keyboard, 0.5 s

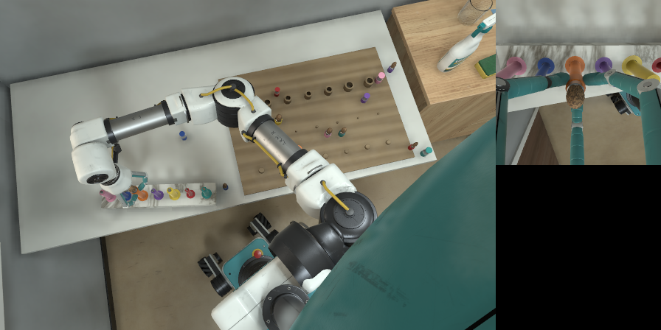R -341 1090 208, 3 100 -2, 88 -4 -47, 17, tips 0 -19 198, 12 5 198, -13 5 198. Base. Camera 1212, 0 97 26, 100 0 0

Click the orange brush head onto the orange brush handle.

> z15 thumb 0 -10 0 index 10 7 -1 middle -9 7 0
